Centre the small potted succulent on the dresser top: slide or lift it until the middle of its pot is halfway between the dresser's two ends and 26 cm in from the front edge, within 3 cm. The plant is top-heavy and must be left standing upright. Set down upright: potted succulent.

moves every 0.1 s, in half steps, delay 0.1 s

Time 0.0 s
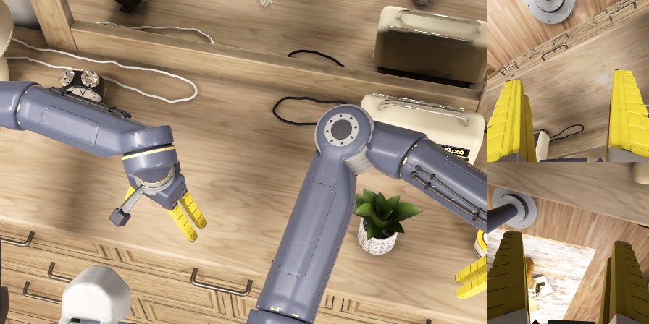C561 R601844377500600500599500489110e536800431 L452842419500600500418500557110e372792449

hold
L502500500
L508504499496498498500
L518512498491494493500e503518508
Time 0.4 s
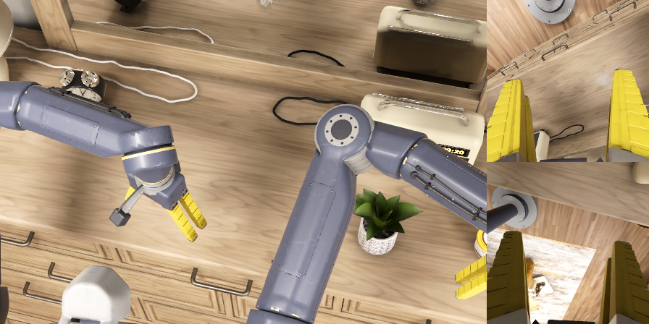C561 R601844377500600500599500489110e536800431 L452842419500600500418500557110e372792449

L532520498485492490500e503530512
L544524495478488487500e508542515
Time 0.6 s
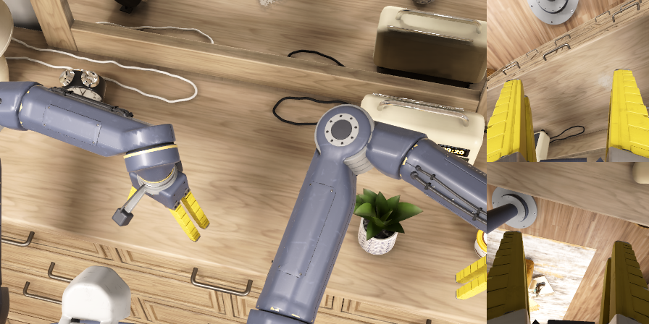C561 R601844377500600500599500489110e536800431 L454843419502600497417503556110e372793450

L558530493470482484500e510556517
L568534494463478480500e510568519
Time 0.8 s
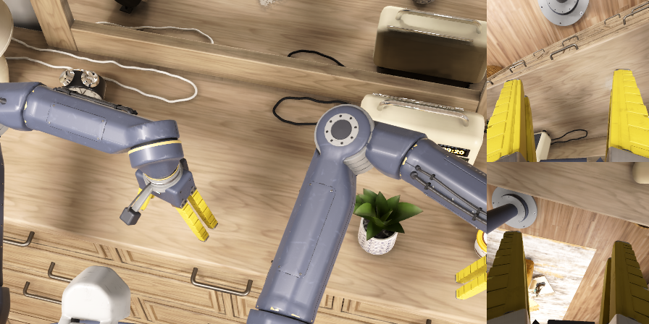C561 R601844377500600500599500489110e536800431 L458845418506599490415511552110e373797451

L578536495459472477500e510580519
L588536495453466475500e510590519
